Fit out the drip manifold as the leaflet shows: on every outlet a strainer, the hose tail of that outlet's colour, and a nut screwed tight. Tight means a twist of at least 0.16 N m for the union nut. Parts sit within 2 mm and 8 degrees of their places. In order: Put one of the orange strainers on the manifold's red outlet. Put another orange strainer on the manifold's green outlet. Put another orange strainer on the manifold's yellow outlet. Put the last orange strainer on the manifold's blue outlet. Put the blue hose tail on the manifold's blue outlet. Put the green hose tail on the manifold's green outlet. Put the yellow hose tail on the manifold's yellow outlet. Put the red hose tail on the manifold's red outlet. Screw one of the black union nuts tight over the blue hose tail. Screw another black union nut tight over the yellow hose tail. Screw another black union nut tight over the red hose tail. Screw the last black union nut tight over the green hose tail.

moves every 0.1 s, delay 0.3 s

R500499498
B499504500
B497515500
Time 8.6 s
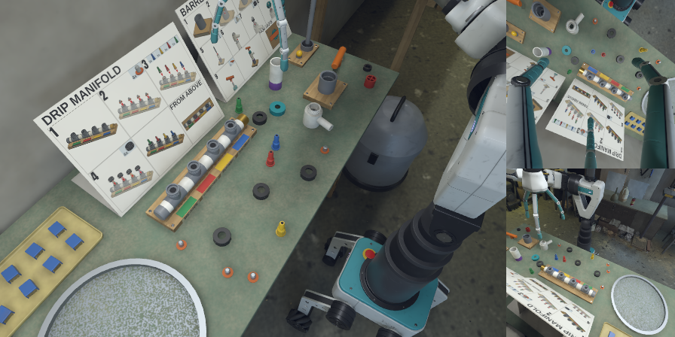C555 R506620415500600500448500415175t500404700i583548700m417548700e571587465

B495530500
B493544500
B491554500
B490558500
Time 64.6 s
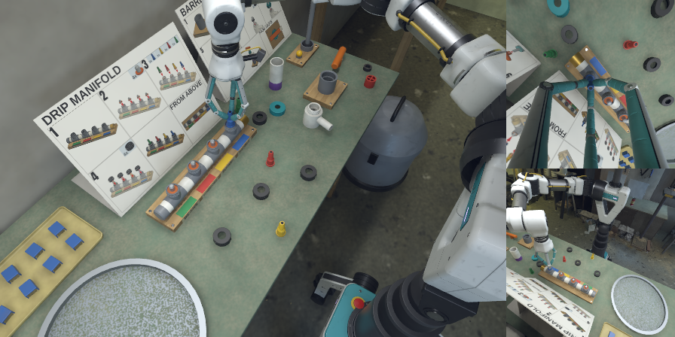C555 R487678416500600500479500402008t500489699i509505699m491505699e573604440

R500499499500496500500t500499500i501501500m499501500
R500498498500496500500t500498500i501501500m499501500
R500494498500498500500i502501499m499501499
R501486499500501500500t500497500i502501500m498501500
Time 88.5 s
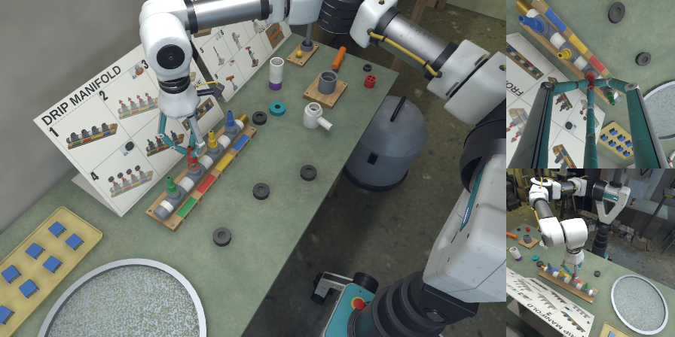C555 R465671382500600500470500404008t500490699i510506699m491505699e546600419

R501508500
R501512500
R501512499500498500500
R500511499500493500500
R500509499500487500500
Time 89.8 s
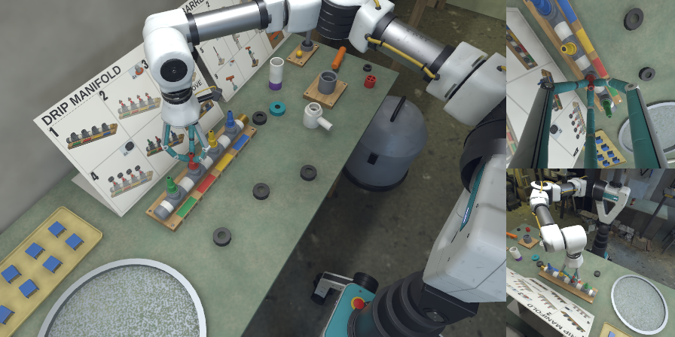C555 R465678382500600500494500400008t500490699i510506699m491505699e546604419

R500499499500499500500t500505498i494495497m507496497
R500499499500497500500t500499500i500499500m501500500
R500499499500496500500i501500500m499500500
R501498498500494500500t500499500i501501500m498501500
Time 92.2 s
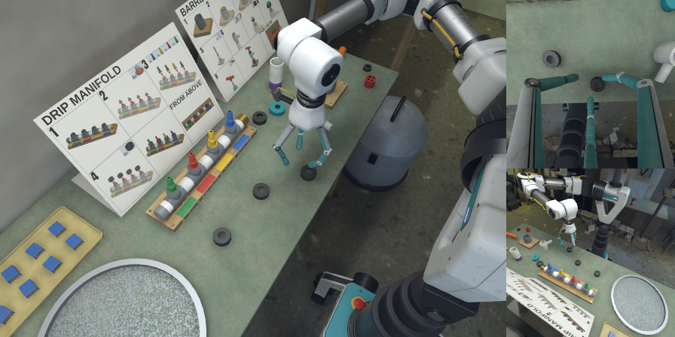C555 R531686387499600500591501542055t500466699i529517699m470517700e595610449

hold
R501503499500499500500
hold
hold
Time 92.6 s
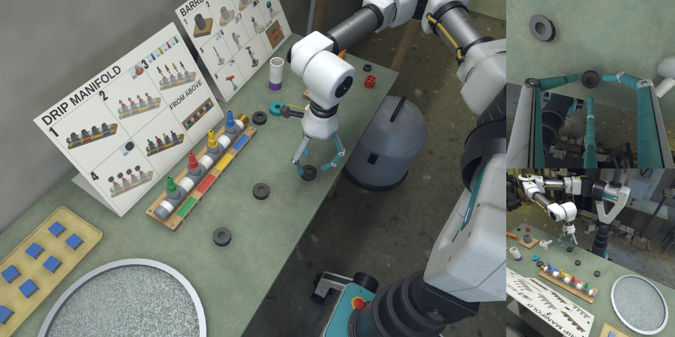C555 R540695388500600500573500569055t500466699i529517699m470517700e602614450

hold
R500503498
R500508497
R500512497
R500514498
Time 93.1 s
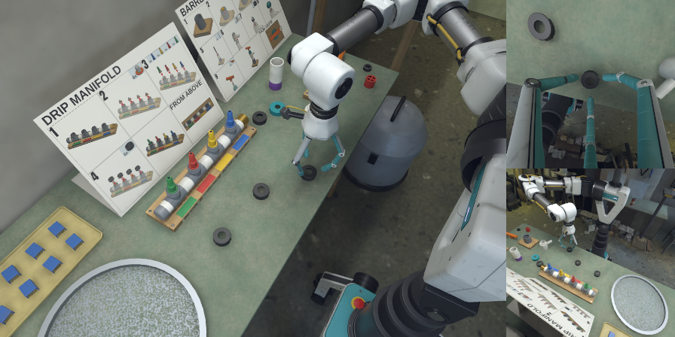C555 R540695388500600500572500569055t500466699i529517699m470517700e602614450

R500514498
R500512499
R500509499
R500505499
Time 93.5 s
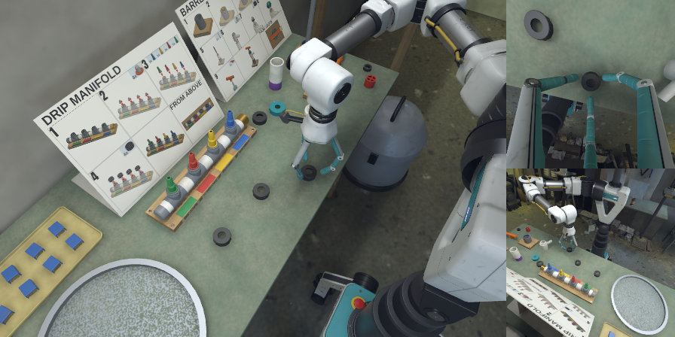C555 R540699388500600500572500569055t500466699i529517699m470517700e602616450

hold
R500501499
hold
hold
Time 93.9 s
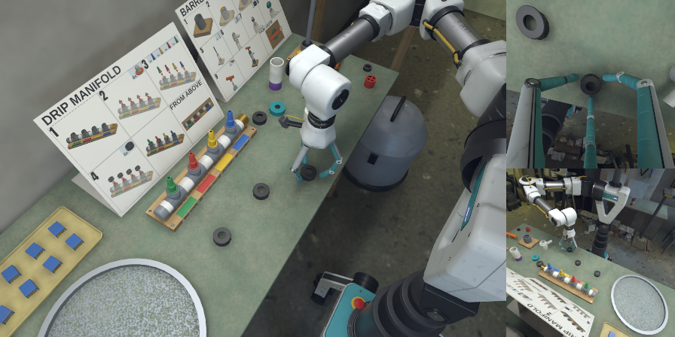C555 R540703388500600500572500569055t500466699i529517699m470517700e601618450

hold
R500499498501498500500t500503500i498499500m503498500
R500499498501497500500t500505500i496498500m505497500
R500499498500496500500t500505500
R501498499500496500500t500505500i496497500m505497500
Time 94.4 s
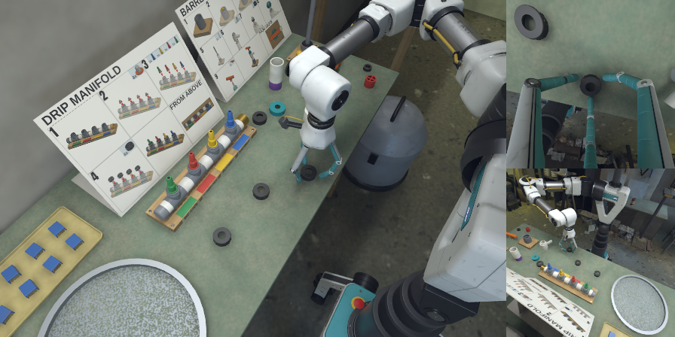C555 R540703388500600500572500569055t500466699i529517699m470517700e601618450

R501498499500496500500t500505500i496497500m505497500
R500498499500494500500t500505500i496498500m505497500
R499493499500488500500t500501500i499500500m502499500
R498486500500479500500t500505498i492496498m508495497
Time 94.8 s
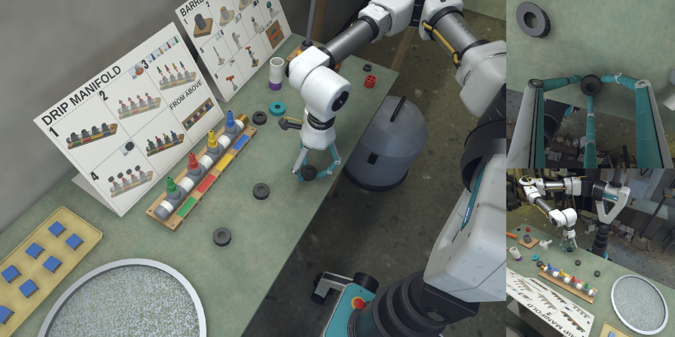C555 R540703388500600500570500572044t500472699i525515699m476514700e601618450

R491476504500469500500t500511497i486491496m515491495e501487500
R482469508500461500500t500514496i482489494m518490494e498483500
R469463515500456500500i482489494
R460460520500454500500
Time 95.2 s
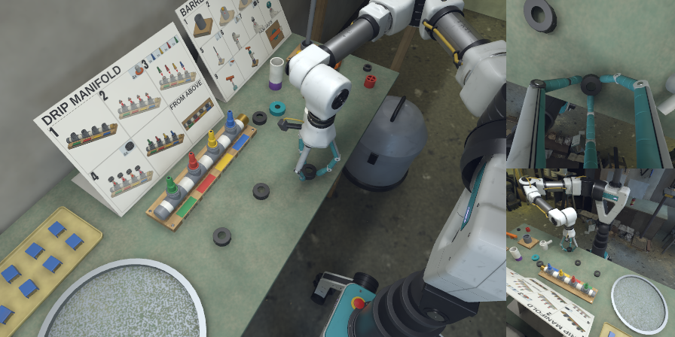C555 R539702388500600500560500580040t500474699i524514700m478513700e601617450

R453459524500454500500
R451461525500453500500
R449463526500453500500
R448465527501453500500e474486492
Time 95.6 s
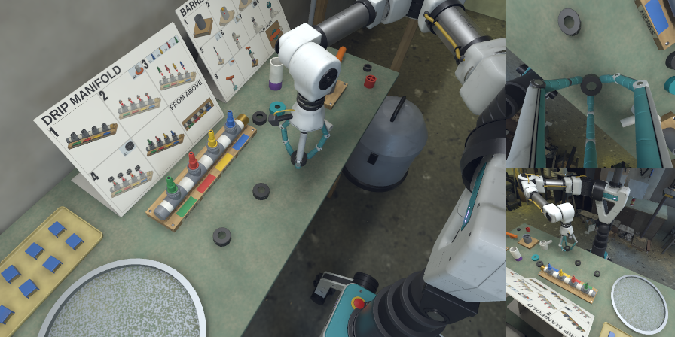C555 R531691392500600500517500599037t500476699i523513699m479512699e598611449

R446466528501453501500e471487490
R446468528501453501500e469487488
R447472527500453501500
R450478526500454501500
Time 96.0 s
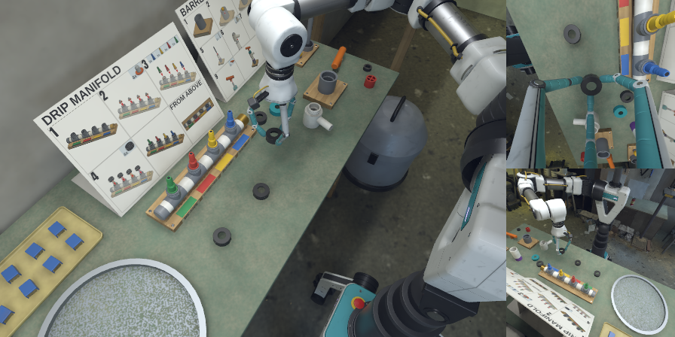C555 R514678401501600499464501593037t500476699i523513699m479512699e589607447

R458488522501459501500
R467497517501466501500
R480504510501478500500t500512497m517492494
R490507504
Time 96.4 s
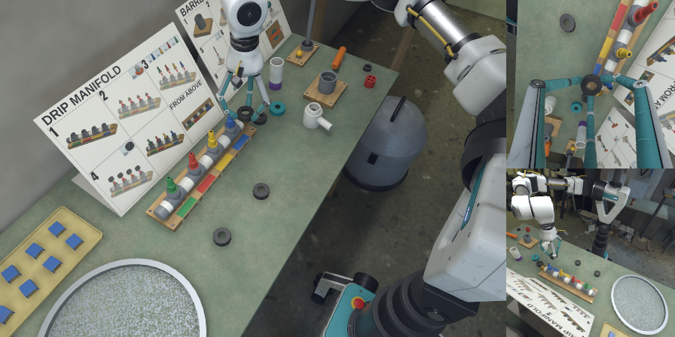C555 R498670410501600499425501566037t500476699i523513699m479512699e578603442

hold
R500503499501499501500
hold
hold
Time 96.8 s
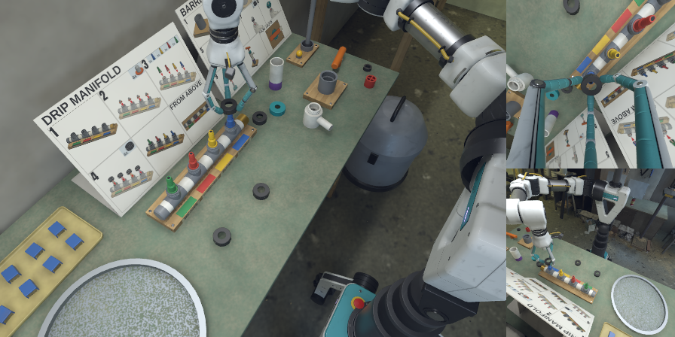C555 R487669416501600500406501534037t500476699i524513699m480512699e572604439

hold
R501505500
R502512501
R502520501
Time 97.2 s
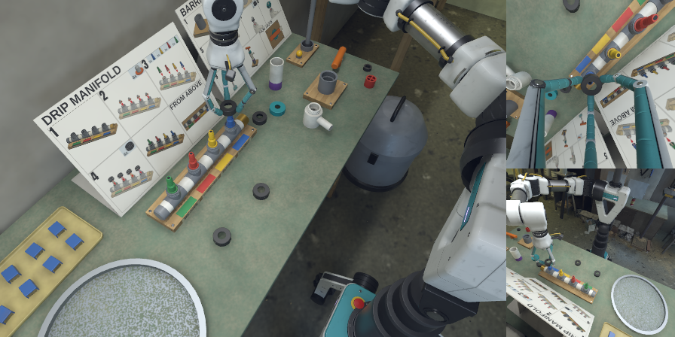C555 R487670416500600500406500534037t500476699i524513699m480512699e572604440

R501524500
R500525499
R500524499
R501521499
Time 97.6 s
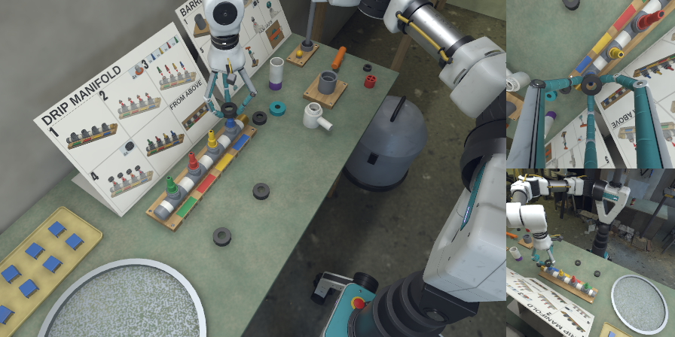C555 R487674417500600500406500534037t500476699i524513699m480512699e573606440

R501517499m517493495
R501512498
R500508498
hold
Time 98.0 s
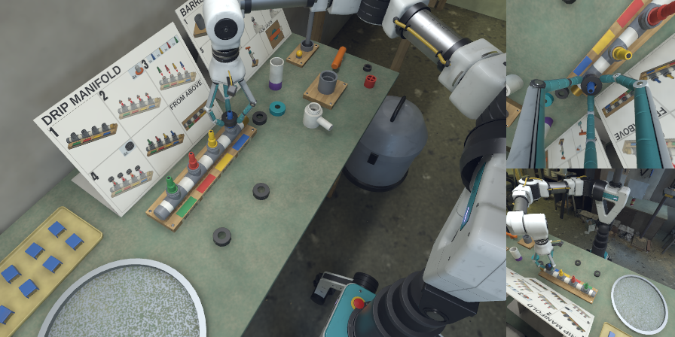C555 R487681417500600500406500534037t500476699i524513699m480512699e573610440

R500501499
hold
hold
R500500498500513500500
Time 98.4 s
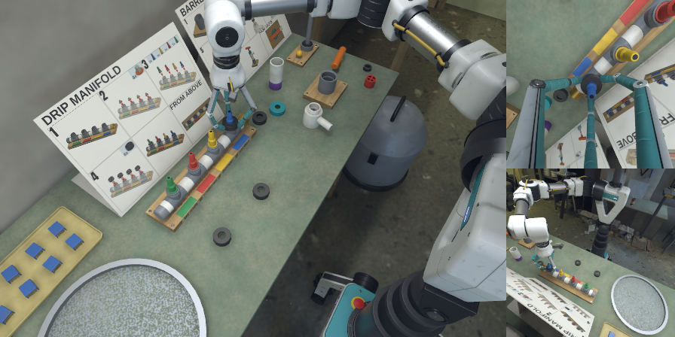C555 R487686417500600500406500534037t500476699i524513699m480512699e573612441

R500500498500527500500
R500500498500546500500e499498500
R499500498500561500500t501512497i481490494m515491495
R499500498500570500500
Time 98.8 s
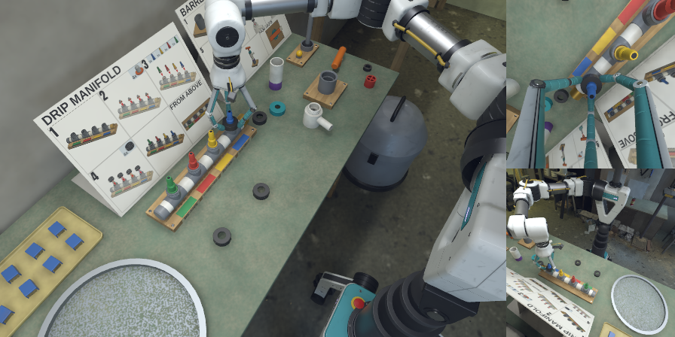C555 R487686417500600500408500540037t500475699i524513699m480513699e573612441

R499500498500574500500
R499500498500575500500
R499500498500576500500
R499500498501576500500e499498499
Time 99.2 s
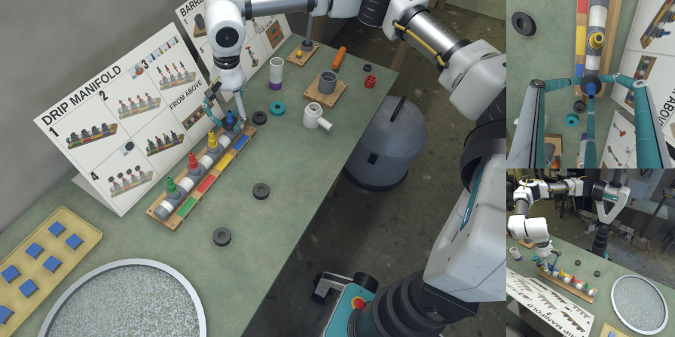C555 R487686417500600500454500589037t500475699i523512699m480512699e573611441

R499500498501576500500
R499500498501576500500t501512497i481491494
R499500499500576500500
R500500499500575500500
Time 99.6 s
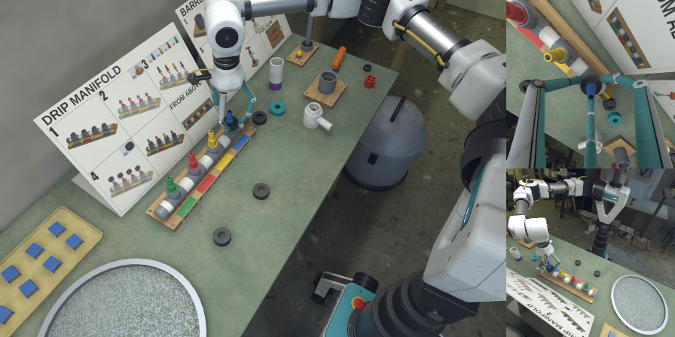C555 R487686416500600500538500593037t500475699i523512699m479513699e573611440

R500500499500575500500e502499501
R500500499500575500500
R501500499500575500500
R501500499500575500500
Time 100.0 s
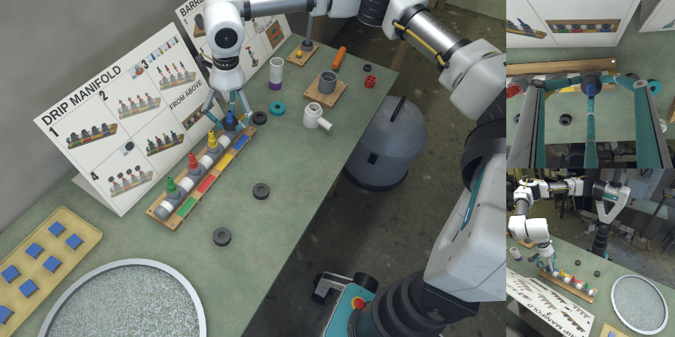C555 R487686416500600500591500541037t500475699i523513699m479513699e572611440

R501499499500575500500
R501499499500575500500e500498500
R501500499500575500500
R501500498500575500500
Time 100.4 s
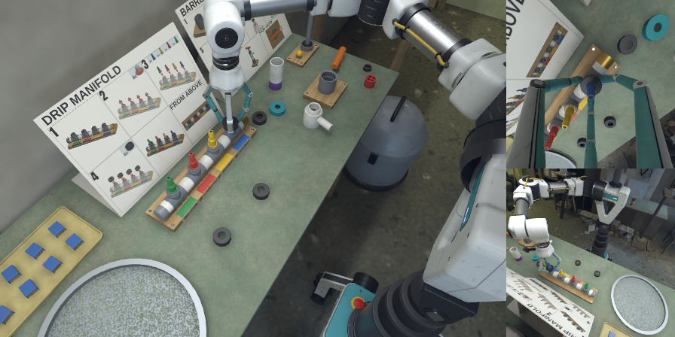C555 R487686416500600500585500447037t500475699i523513699m479512699e573610440

R501499498500575500500
R501499498500575500500t501512497i481490494m515491496
R501499498500575500500e498497499
R501499498500575500500
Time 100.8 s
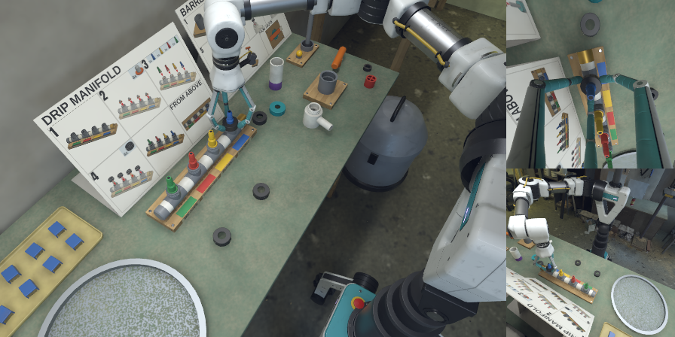C555 R487686416500600500514500401037t500475699i523513699m479512699e573609440

R501500498500571500500
R500500498500551500500
R500499498500528500500
hold
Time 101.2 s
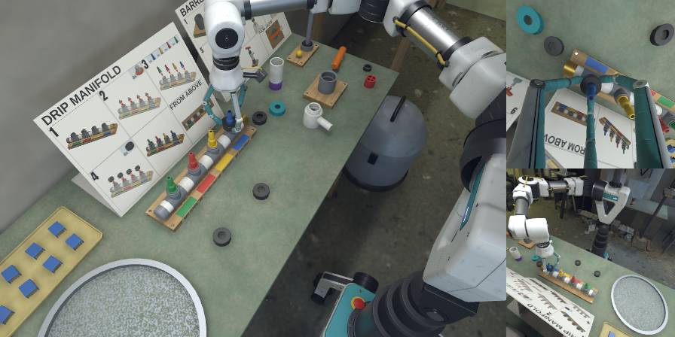C555 R487686417500600500434500425037t500475699i522513699m479512699e573608440

hold
hold
hold
R500499498500498500500t500506499i491495498m508495498
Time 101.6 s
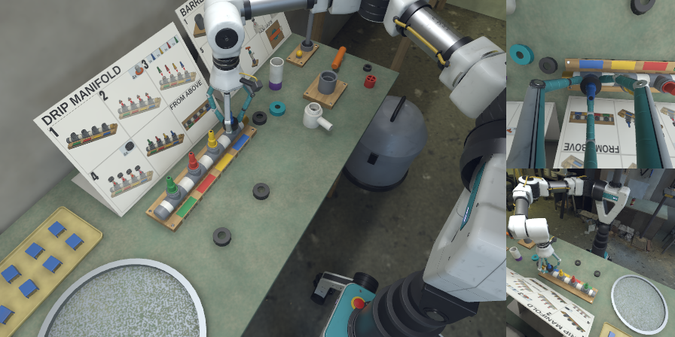C555 R487687417500600500412500452037t500475699i522513699m478512699e572608440

R500499498500496500500t500501500i500500501m500500501
R500499498500488500500t500499500i501500500m499501500
R500500498500477500500t500499500i501501500m499501500
R500500498500459500500t500498499i502501499m499502499
R501499498500443500500t500498500i502501500m498501500
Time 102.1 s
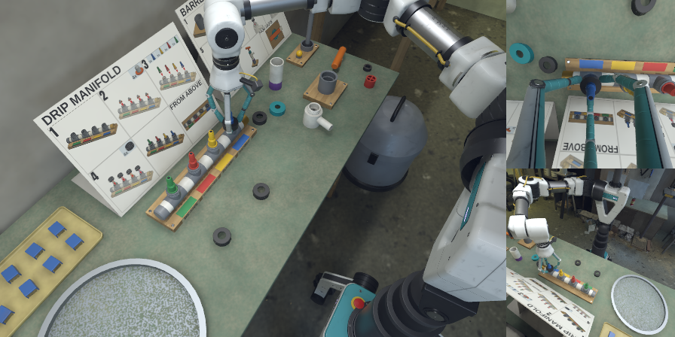C555 R487686417500600500414500449040t500474699i523513700m477512700e572608440

R501499499500432500500t500498500m498501500
R501499499500427500500t500499500m498501500
R500499499500425500500e500501500
R500498499500425500500i501501500m499501500
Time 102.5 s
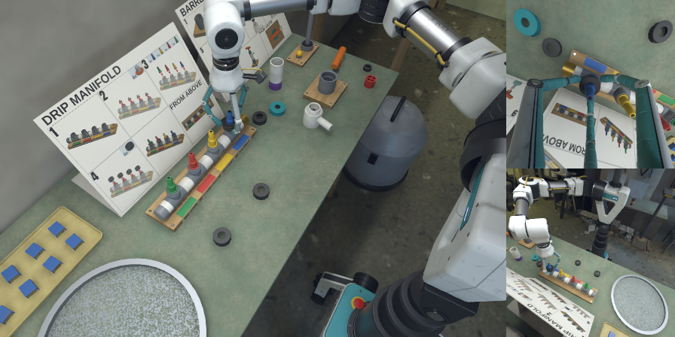C555 R487687416500600500448500415045t500471699i525514699m475514700e572609440

R500498499500425500500t500499500
R500498499500425500500t500499501
R500499499500425500500
R500499499500425501500
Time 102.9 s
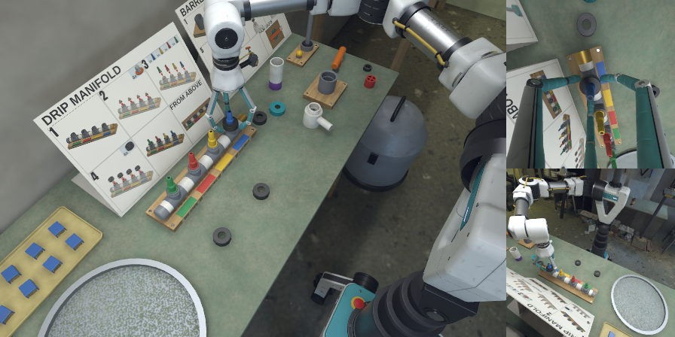C555 R487687416500600500531500405047t500470699i526515699m474515700e573609440

R501499498500425501500
R501499498500425500500e500501500
R501499498501425500500
R500499499501425500500
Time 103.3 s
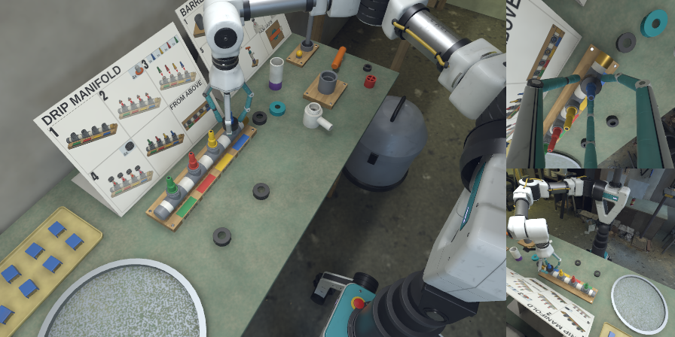C555 R487687416500600500588499452048t500469700i526515699m474515700e572610440

R501499499500425500500
R501499499500425500500
R500499499500425500500
R500498498500425500500
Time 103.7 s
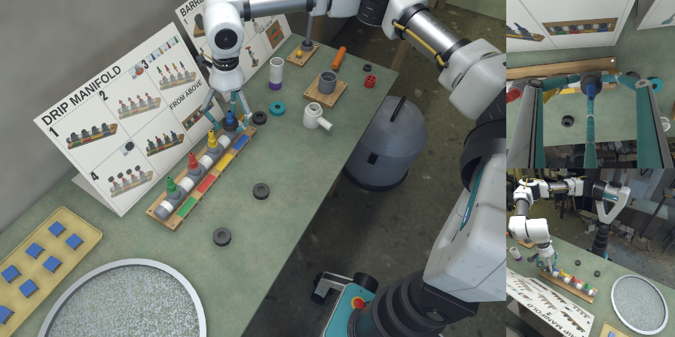C555 R487687416500600500593500536048t500469700i526515699m474515700e572610440

R500498499500425500500e500500500
R500498499500425500500
R500499499500425500500
R501499498500429500500
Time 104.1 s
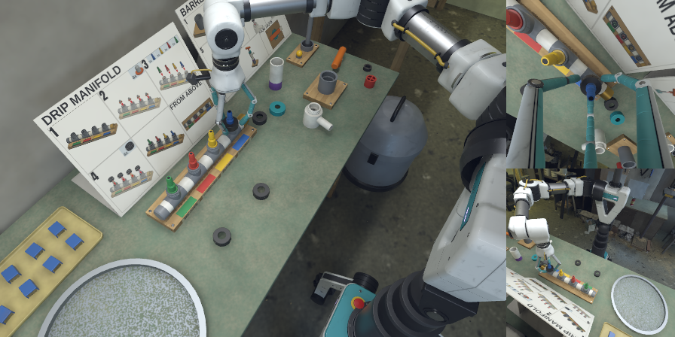C555 R487687416500600500522500597048t500469700i526515699m474515700e572611440

R501499498500449500500
R501498499500472500500
hold
R500499499
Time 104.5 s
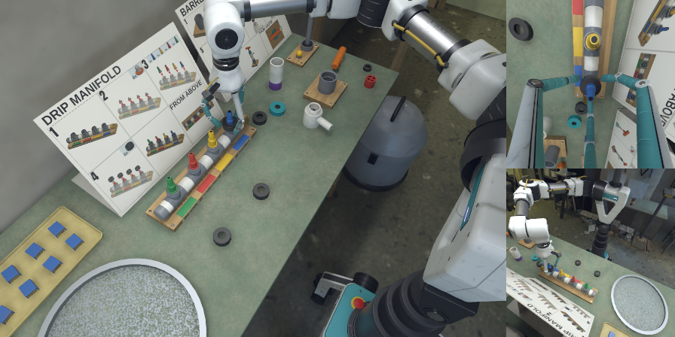C555 R487687416500600500450500586048t500469700i526515699m474515700e573611440

hold
R500499498
Rt500506500i496498501m505498500
R500499498500502500500
R500499498500504500500t500506500i496497500m505497500
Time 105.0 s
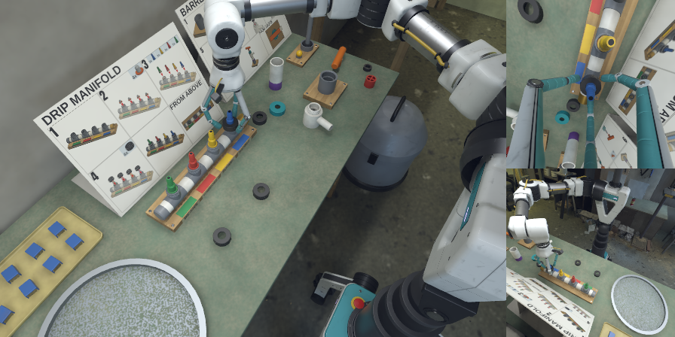C555 R487687416500600500430500572048t500469700i526515699m474515700e573612440

R500499499500507500500t500501500i495497500m500499500
R500498499500513500500i495497500
R500499499500523500500t500505499i496498499m505497499
R501499499500538500500t500510497i491496496m511493496
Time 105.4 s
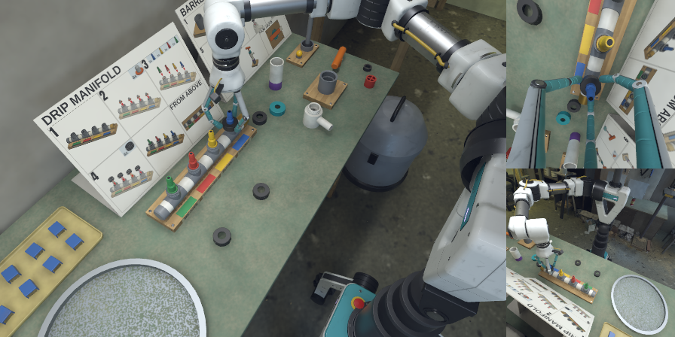C555 R487687416500600500432500573039t500474700i523513700m477514700e573612440

R501499499500554500500t500513496i487494495m515491495e500498500
R501499499500566500500m513491496
R500498499501571500500t500511497
R500498499501573500500m512490496
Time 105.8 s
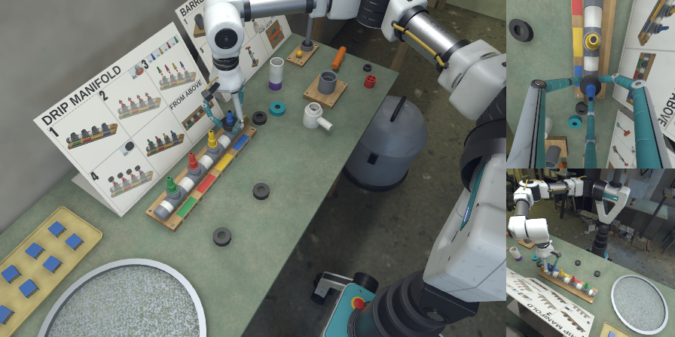C555 R487687416500600500457500590037t500476700i522512700m478514699e572612440

R501498499500574500500i486494496
R501498499500575500500
R501498498500575500500e500497500
R501498498500575500500
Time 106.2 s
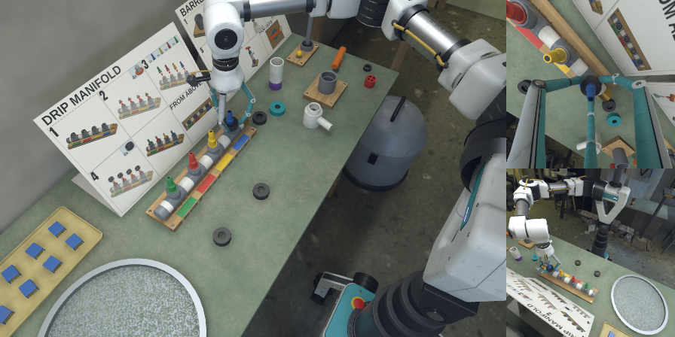C555 R487687416500600500526500597037t500476699i522512699m478514699e572611440

R501498498501574500500t500512497i484492495m515489495
R501498498500574500500t500511497i485493496m513489496
R501498498500574500500t500513497i483493495m515488495
R501498498500575500500t500514496i482492494m516487494
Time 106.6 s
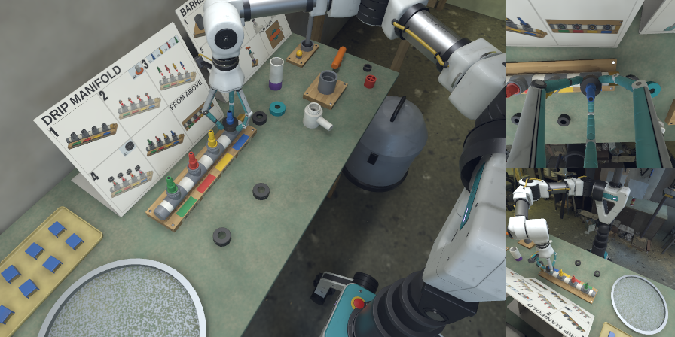C555 R487687416500600500590500543037t500476699i522512699m478514699e573610440

R501498497500575500500t500515496i481491494m517487494
R500498497500574500500
R500498497500574500500e498497499
R500498497500574500500
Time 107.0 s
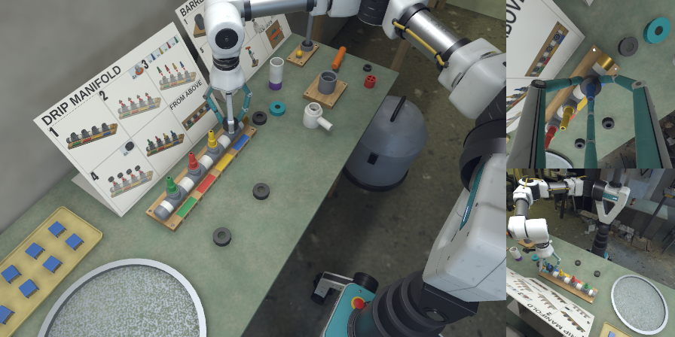C555 R487687417500600500586500450036t500476699i521512699m478513699e573610440

R500498497500575500500
R500498498500575500500
R500498498500574500500
R499498498500574500500
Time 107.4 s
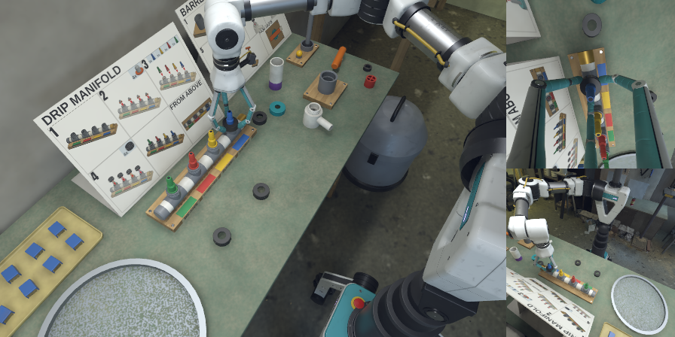C555 R487687417500600500529500404036t500476699i521512699m478513699e573609440

R499498498500574500500e498497499
R499498498500562500500
R500498498500539500500
hold
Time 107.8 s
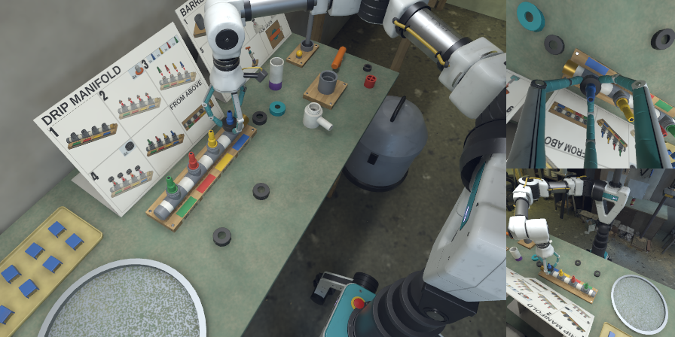C555 R487687416500600500438500422036t500476699i521512699m478513699e573609440

hold
hold
hold
R500498498500499500500t500511497i486494496m513491496
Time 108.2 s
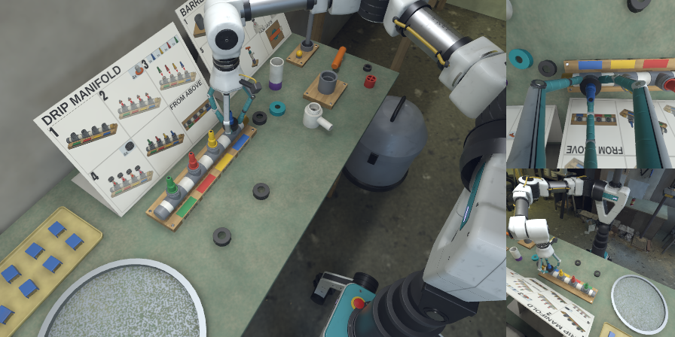C555 R487687416500600500410500456036t500476699i521512699m478513699e572608440

R500498498500496500500t500504499i495498499m505497499
R500498498500488500500t500499500i501500500m499500500
R500498499500477500500t500499500i501501500m499501500
R500498499500459500500t500499500i502501500m499502500
R500499499500443500500t500498500i502501500m499502500
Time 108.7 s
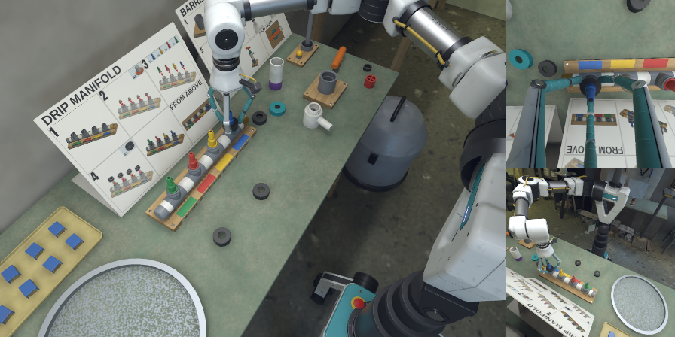C555 R487687416500600500410500455037t500475699i521512699m477512700e572608440

R500499499500432500500t500497500i504502500m497502500
R500499499500427500500t500497500i503501500m498501500
R500499499500426500500i502501500
R500499499500425501500e502501501
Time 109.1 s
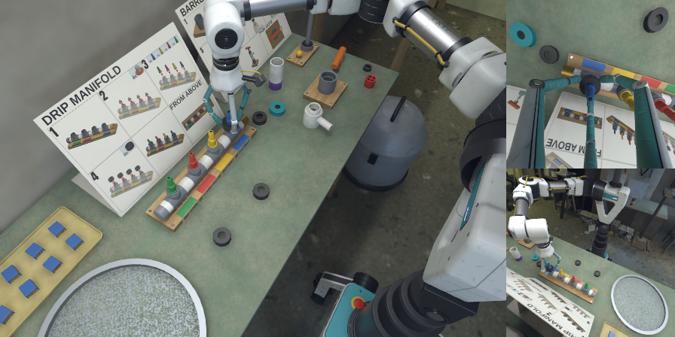C555 R487687416500600500428500430042t500473700i523514700m476514700e572608440

R501499499500425501500
R501498499501425501500
R501498498501426500500
R500499498501426500500
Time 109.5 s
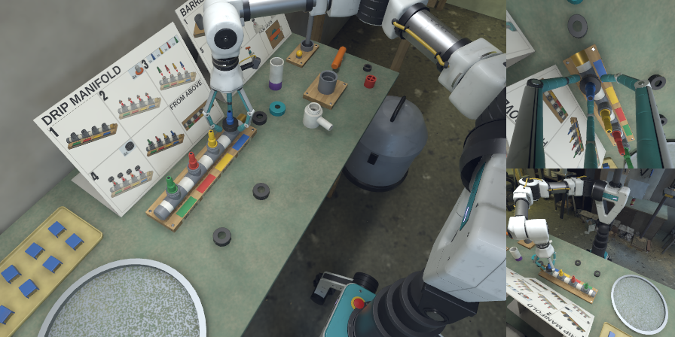C555 R487687416501600499503499400048t500469700i526515700m473515700e572610440

R500499498500426500500
R500499499500425500500
R501499499500425500500
R501499499500425500500e500501500
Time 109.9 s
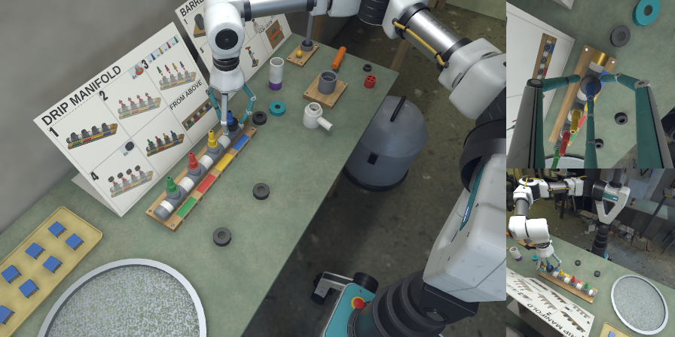C555 R487687416500600500578500438048t500469700i526515700m473515700e572610440

R501499499500425500500
R500498499500426500500
R500498498500426500500
R500499498500426500500
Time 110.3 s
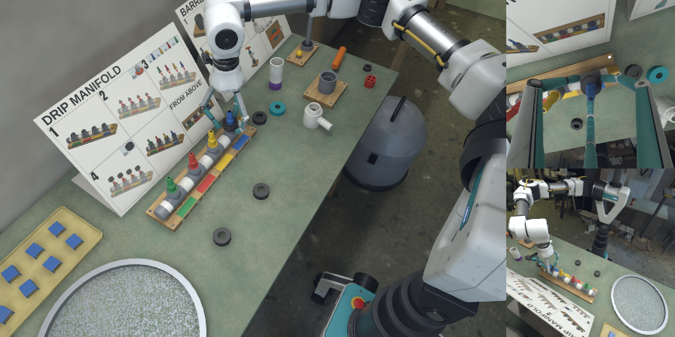C555 R487687416500600500598500519048t500469700i526515700m473515700e573611440

R501499499500425500500
R501499499500425500500
R500498499500425500500e500500500
R500498498500429500500
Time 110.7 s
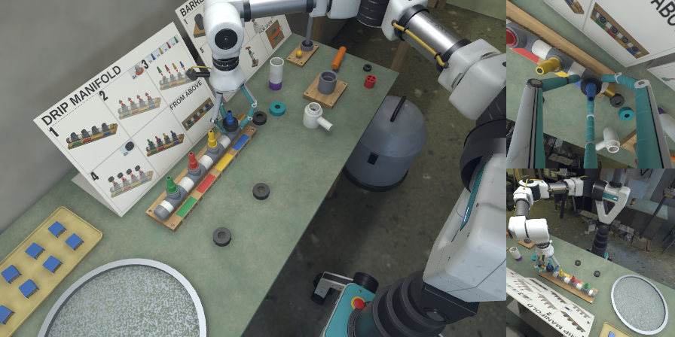C555 R487687416500600500540500592048t500469700i526515700m473515700e572611440

R500498498500449500500
hold
R501499499500490500500
hold
